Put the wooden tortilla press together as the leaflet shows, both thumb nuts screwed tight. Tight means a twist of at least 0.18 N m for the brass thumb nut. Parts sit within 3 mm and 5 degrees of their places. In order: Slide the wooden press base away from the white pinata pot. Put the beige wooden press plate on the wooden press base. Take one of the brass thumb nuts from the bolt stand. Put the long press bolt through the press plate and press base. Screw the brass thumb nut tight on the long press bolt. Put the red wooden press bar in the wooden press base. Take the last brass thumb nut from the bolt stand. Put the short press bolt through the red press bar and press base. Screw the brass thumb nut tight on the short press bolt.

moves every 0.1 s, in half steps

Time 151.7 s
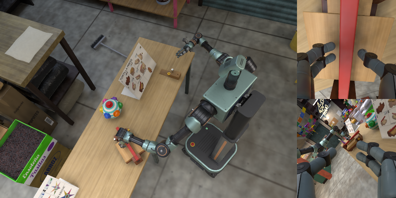C562 R520883553429500430453575547035t500473645i512526647m488525647e606879528 L407932385497600502583502556041t500530645i512472646m488472646e483865354

hold
hold
Lt500502500i500498500m500498500
L503494500
L503488500
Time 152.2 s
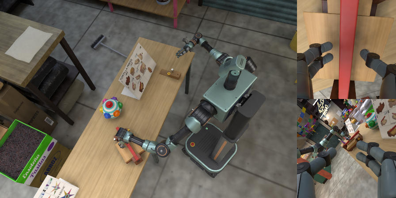C562 R520883553429500430453575547035t500473645i512526647m488525647e606879528 L407931385497600502583502556049t500534645i512467646m488468646e483865354

L503468500
L503448500
L501436499
L503438497
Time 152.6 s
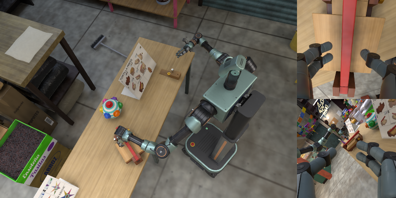C562 R520883553429500430453575547035t500473645i512526647m488525647e606879528 L407923385496600501583502556050t500534645i512467646m488467646e482861350

L504458499
hold
hold
hold
Lt500502501i500498501m500498501
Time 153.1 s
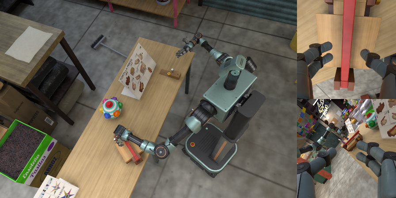C562 R520883553429500430453575547035t500473645i512526647m488525647e606879528 L407918385497600501583502556050t500534645i512467646m488467646e481858349

Lt500512504i500488503m500488503
Lt500523504i500478503m500478503
Lt500533500i500467500m500466500
Lt500529497i500470497m500469497
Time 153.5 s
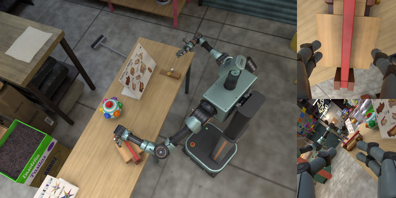C562 R520883553429500430453575547035t500473645i512526647m488525647e606879528 L407918385497600502583502556104t500561649i512440649m488440649e481858349

Li500480497m500480497
Lt500510498m500491498
Lt500504499
hold
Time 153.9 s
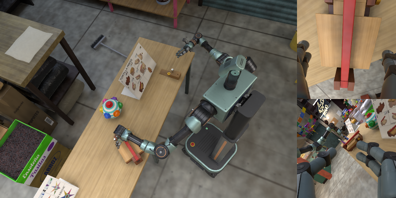C562 R520883553429500430453575547035t500473645i512526647m488525647e606879528 L407918385497600502583502556126t500575646i512426647m488426647e481858349

L521500507500514500500t500491500i500509500m500509500
L555508520500540500500t500488500i500512500m500512500
L587514534497564500500t500489500i500511500m500511500
L607518542499578499500t500492499i500511499m500511499
